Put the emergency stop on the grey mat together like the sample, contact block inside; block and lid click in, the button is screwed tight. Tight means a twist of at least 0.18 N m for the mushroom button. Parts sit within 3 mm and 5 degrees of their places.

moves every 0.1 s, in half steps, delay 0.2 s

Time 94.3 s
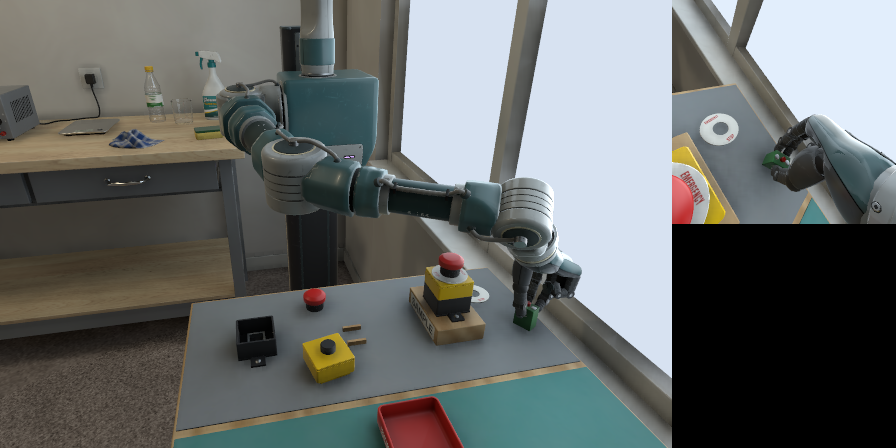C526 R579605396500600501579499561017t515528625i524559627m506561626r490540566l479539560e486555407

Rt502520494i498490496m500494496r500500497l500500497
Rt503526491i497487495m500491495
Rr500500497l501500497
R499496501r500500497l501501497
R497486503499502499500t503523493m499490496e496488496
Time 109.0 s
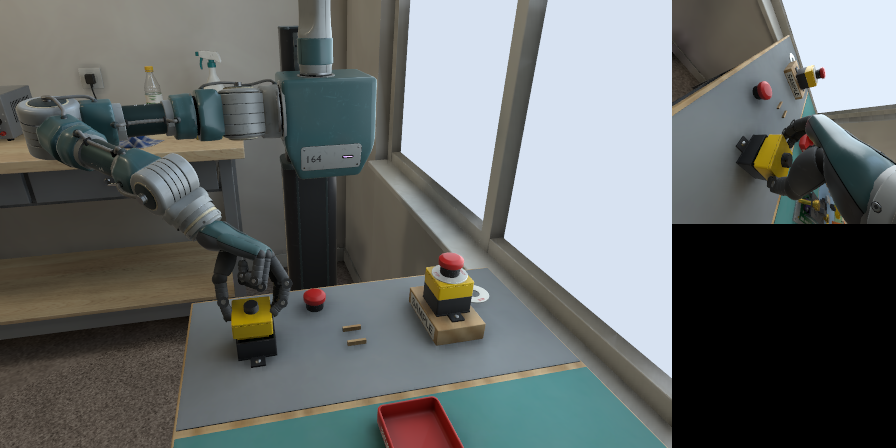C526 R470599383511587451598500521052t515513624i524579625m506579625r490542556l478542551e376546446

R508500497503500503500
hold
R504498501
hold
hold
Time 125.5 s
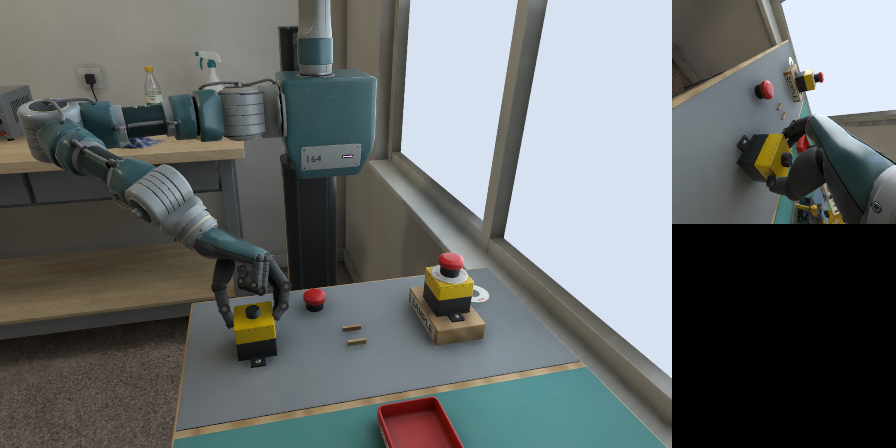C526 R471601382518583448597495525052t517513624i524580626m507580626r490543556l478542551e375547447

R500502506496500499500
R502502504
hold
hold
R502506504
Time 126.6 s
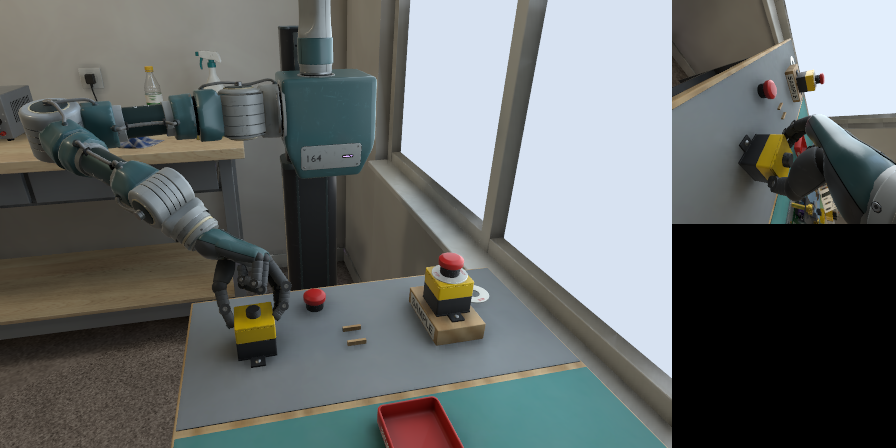C526 R471602383519580444597495525051t514513624i524580626m506580626r490543556l478542551e374548449

R501516501
R501508501
R501500501t507532493i499482497
R501496501
R503494503
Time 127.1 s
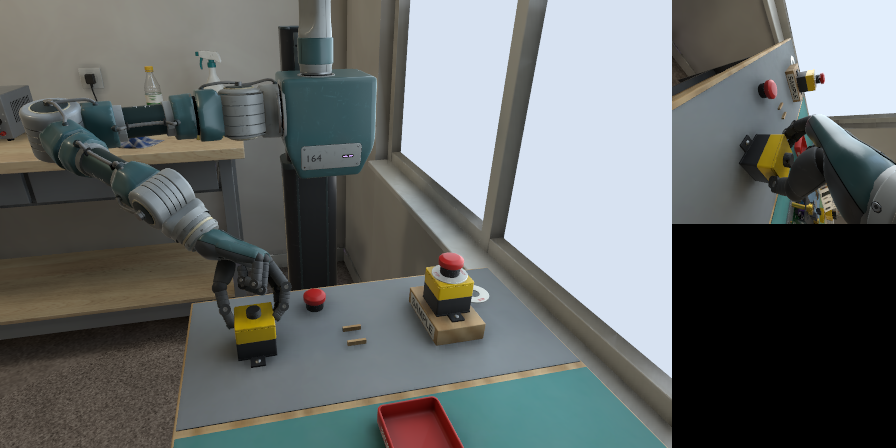C526 R471602383519580444597495525051t514513624i523580626m506580626r490543556l478542551e374548449

R502492504
R502492504
hold
hold
Rt501517498i499491499m499491498
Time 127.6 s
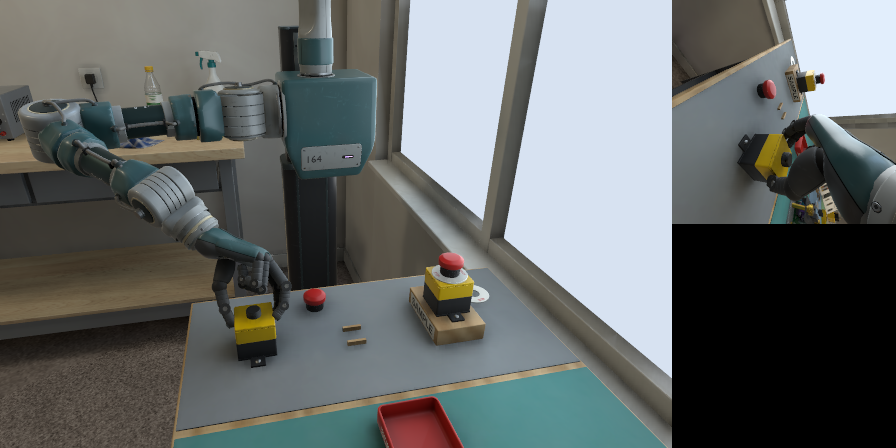C526 R471601382518581445597496526052t516513624i524580626m507580626r490543556l478542551e374548449

R502492504500498497500t499500500i500499500m500499500
Rt500499500i500501500m500501500
R502492504t500499500i500502500m500502500
R502486504t500499500i500502500m500502500
R503478503t500498500i500502500m500503500
R509462502500498503500t500492500i500508500m500507500r500499504l500499503
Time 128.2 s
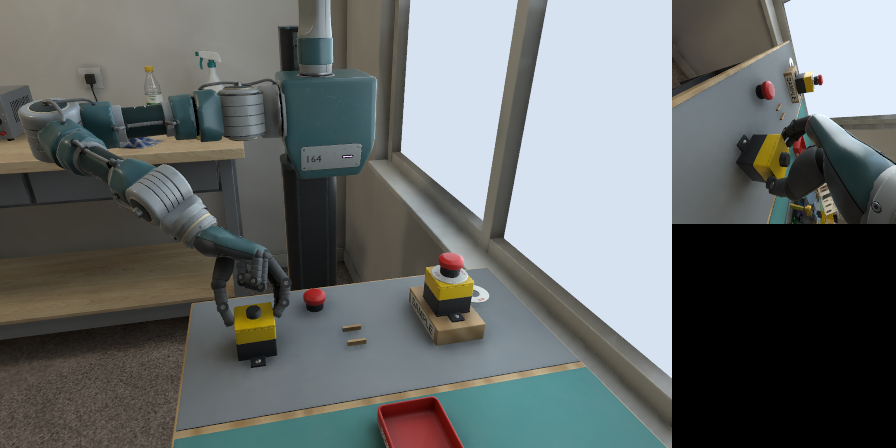C526 R470600383520581445596495527056t516511624i524582626m507582626r490543556l478542551e374548449

R519448506502494504500t499490500i499510500m500509499r500499503
R543442515505486507500t499493500i499507500r500498507l501498506
R566442522506478511500r500499504l501499503e535464440
R589446530509472517500e554452417
R604450535508466518500r500500502l500500502e571448408
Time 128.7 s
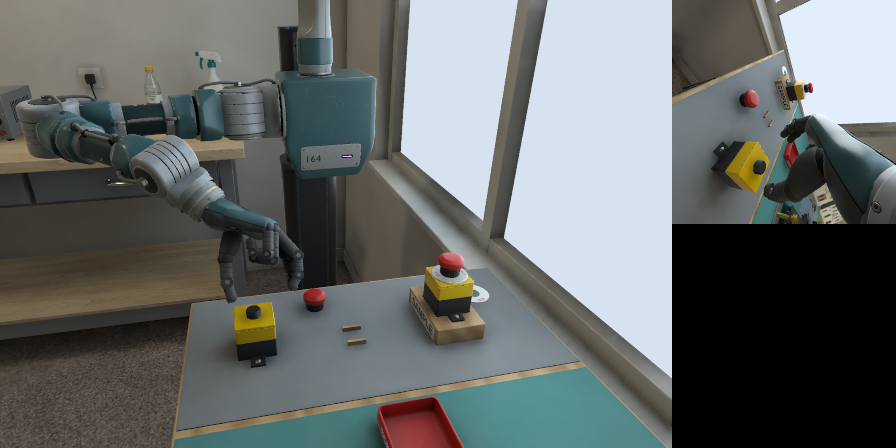C526 R476588385521583448594497533075t515502624i524592626m507592626r490541561l478540555e375546446

R611464539505462515500m499499500r500500502e581456409
R612476540502460513500r500500502e588460415
R614488542499460510500r500500502l500500502
R615496543496460507500
R617500544493458505500r500500502e608486436
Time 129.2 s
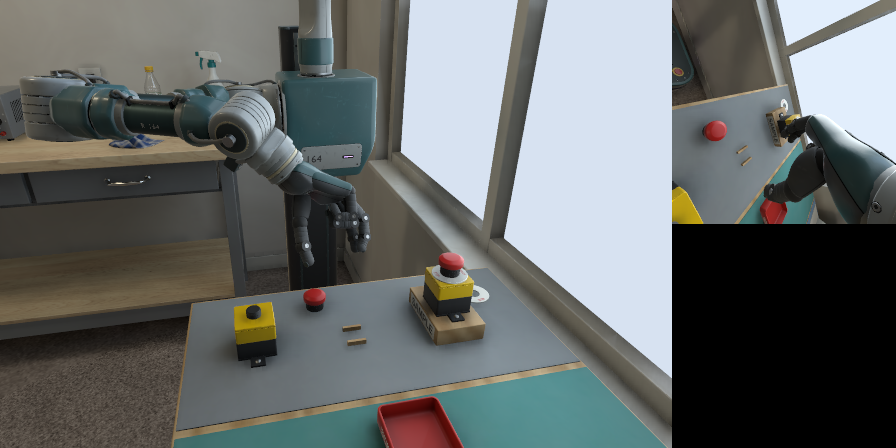C526 R504579395524588459578508562075t515502624i524592626m506591625r490541564l478540558e395533423

R617500544494458503500l501499501e614488444
R615498543493458502500e617494452
R615500543492458503500e621504459
R617500541492460503500e626504469
R615502540494460503500e631508478
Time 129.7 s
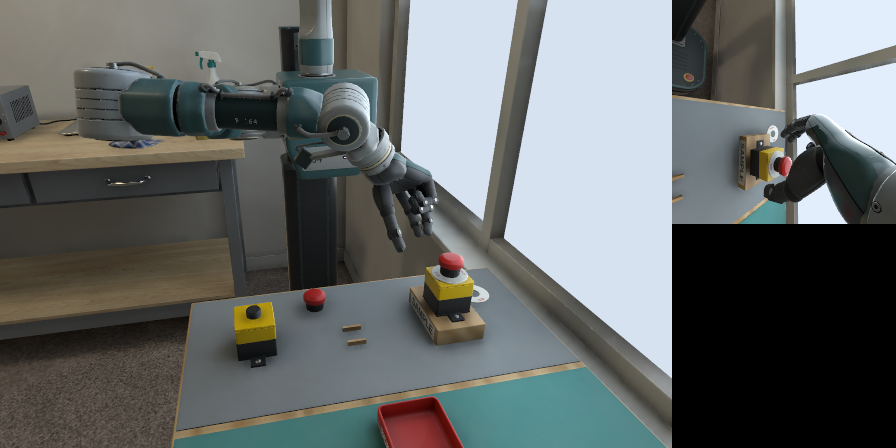C526 R534579406534587465549515586075t515502624i524592626m506591625r490541566l479539560e424529406

R606510538499462507500e630516488
R592524533503468514500e629520498
R567550521514478529500e626532507
R543572509525488544500
R523586502529494548500e613578519
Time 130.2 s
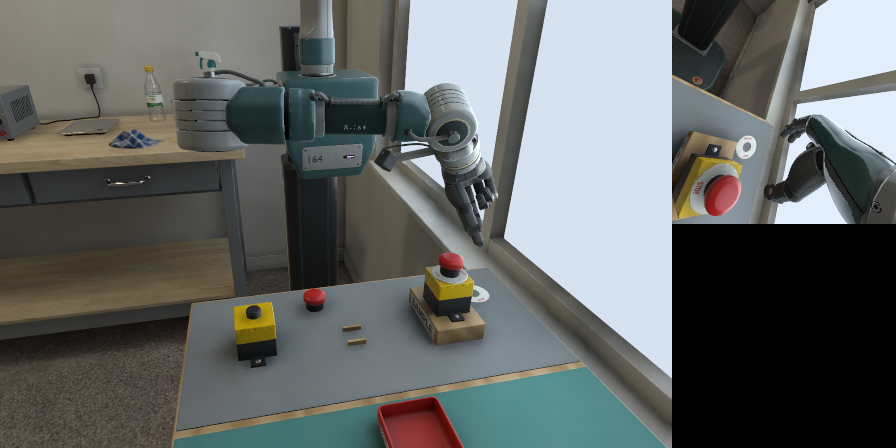C526 R561583416536591477517517597075t515502624i524592626m506591625r490541566l479539560e459531401

R511584499526498546500e595594524
R503564500517500532500e565570521
R501540501508502518500
R499516501
hold
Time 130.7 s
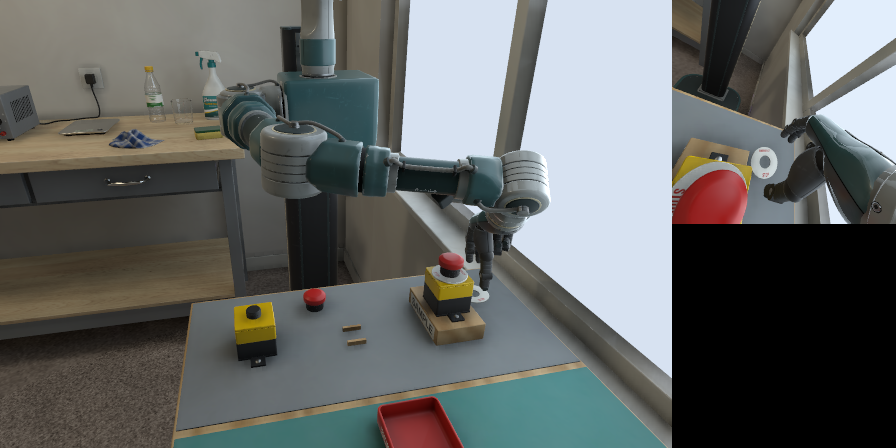C526 R565601417503600499509501600075t515502624i524592626m506591625r490541566l479539560e485549406

hold
R500500500
R500502500500500500500t500504501m500497500
R499510501t500504501i500497500
R497522503t500503500
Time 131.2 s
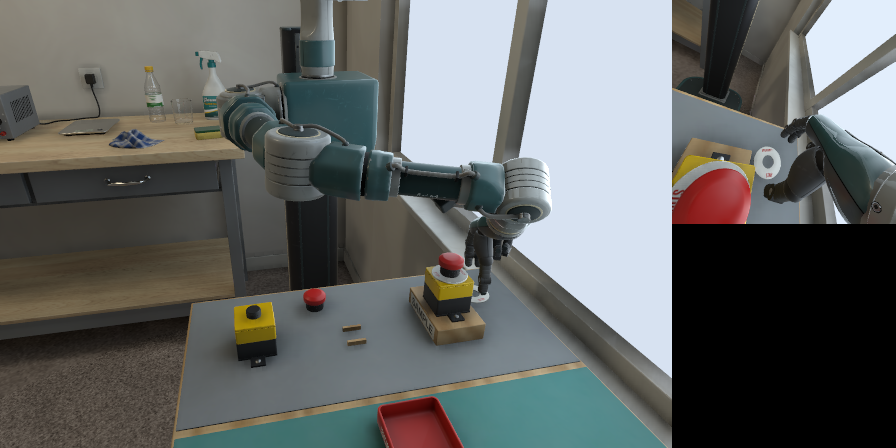C526 R565604417500600499510501599075t515502624i524592626m506591625r490541566l479539560e486550407

R496532502501500499500
R496536502t500501500i500501500m500498500
R496528502t500510500i500497500m500494499r500500497l500500498
R497516503t500501500i500502500m501500500r500499500l500500499
Rt500507500i500498500m500498500r500500499
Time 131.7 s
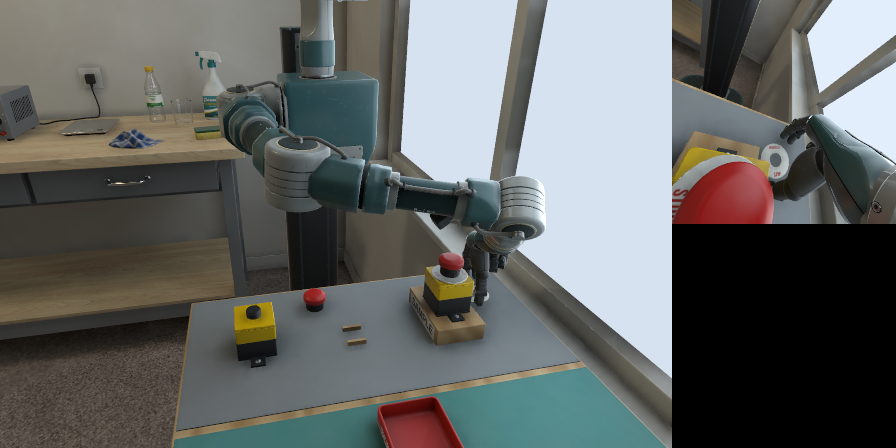C526 R564610417500600500510500599068t515506625i524590626m506588625r490541566l479539560e486554407

Rt500494499i500500499m500504500r500500501l500500501
R500502503t500495500
Rm500504500r500500501
hold
R500502503m500504501
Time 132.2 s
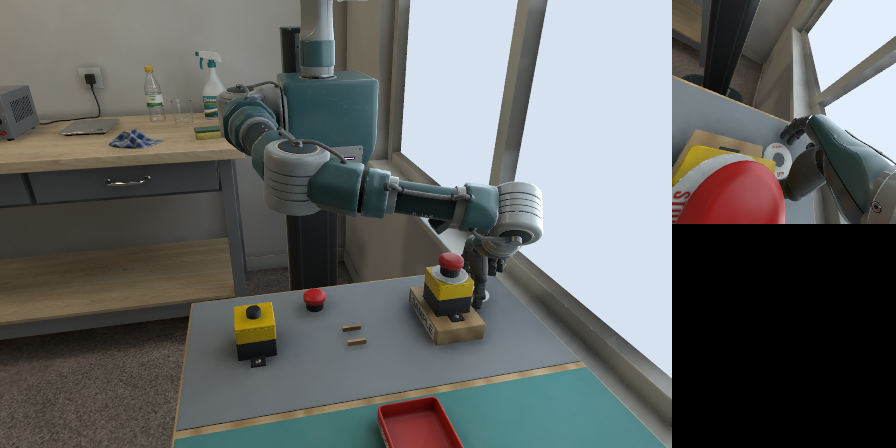C526 R564612417501600500510499599066t515506624i523588625m506586625r490540566l478539559e486556407

R500504503m500504501
hold
Rm500505501
hold
Rm501505501
Rt500502500i500496501m500499501
Rt500504500i500493501m500496501
Ri500494500m500495500
Rt500504500i500496500m500495500
Rt500504500i500496500m500495500
Ri500495500m500495500
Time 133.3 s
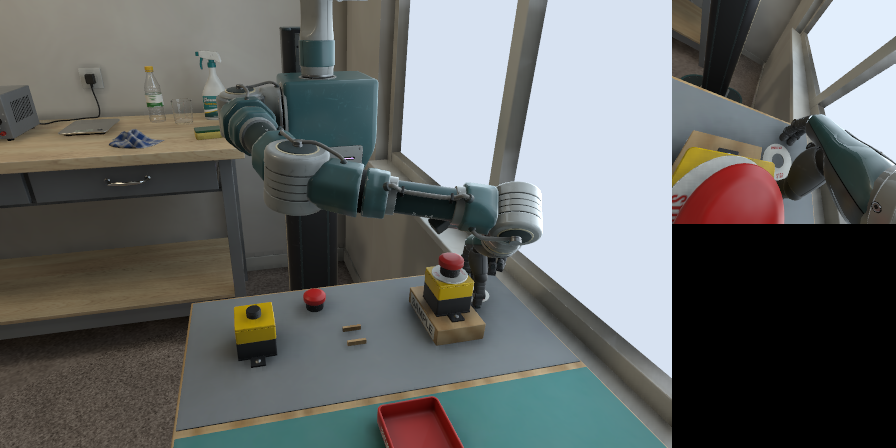C526 R564612417501600501510499599061t515507625i524583625m506584625r490540566l478539559e486556407

Rm500495500
Rt500504500m500495500
Ri500495500m500495500
Rt500504500i500495500m500495500
Rt500505500m500495500
Ri500495500m500495500
Rt500505500m500495500
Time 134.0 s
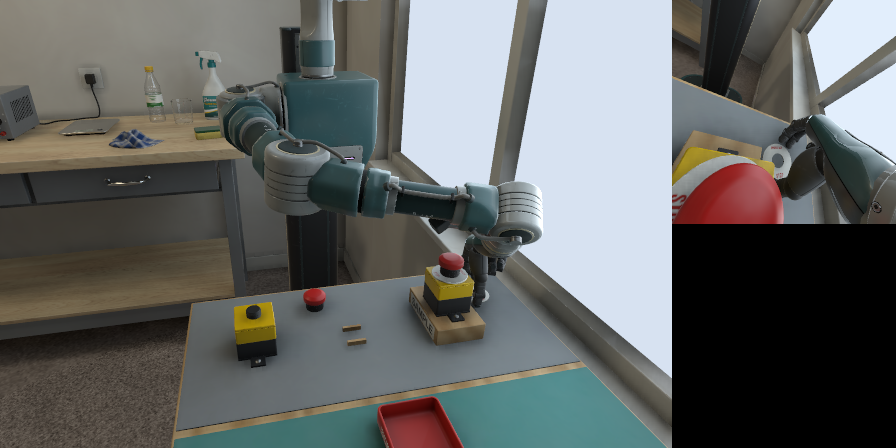C526 R564612417501600501510499599054t515510625i524580626m506578625r490540566l478539559e486556407

Rt500505500m500495500
Rt500505500m500495500
Rt500505500m500501500
Rt500500499i500495500m500501500
Ri500494500
Rt500499500
hold
Ri500493500
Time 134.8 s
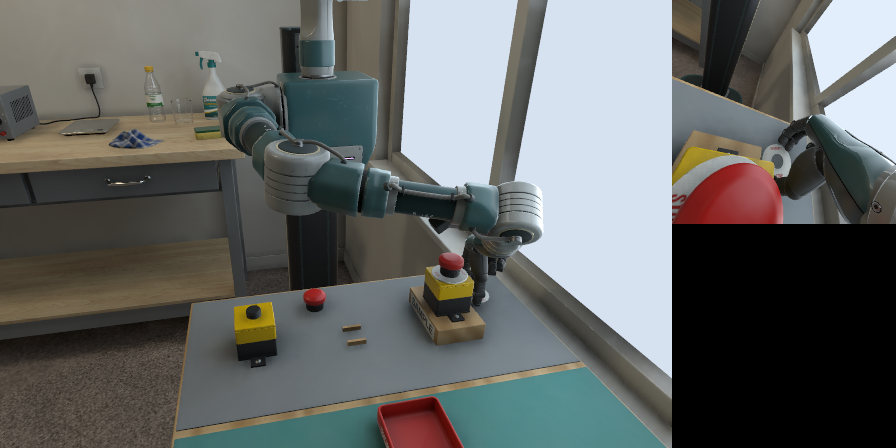C526 R564612417501600501510499599048t515512624i524578626m506573625r490540566l478539559e486556407

Ri500493499
hold
Ri499492499
hold
R499506499i500495500
Ri500495500
Ri500494500
Ri500493500
hold
